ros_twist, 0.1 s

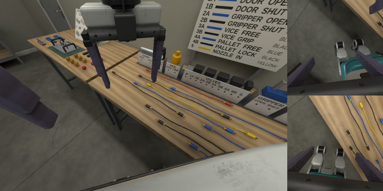R 371 -26 256, 0 0 -100, 0 -100 0, 128. L 243 184 309, 0 0 -100, 0 -100 0, 128. Base. Head -12 49. Camera 146 -16 442, 64 -14 -76, -21 -98 0

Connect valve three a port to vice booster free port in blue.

right_twist: {linear: {x: 0.000, y: 0.000, z: 0.000}, angular: {x: 0.00, y: 0.00, z: 0.00}}
right_gripper: {position: 0.128}
left_twist: {linear: {x: 0.000, y: 0.000, z: 0.000}, angular: {x: 0.00, y: 0.00, z: 0.00}}
left_gripper: {position: 0.128}
cmd_vel: {linear: {x: 0.060, y: -0.002}, angular: {z: -0.64}}
head: {pan: 0.00, tilt: 0.00}
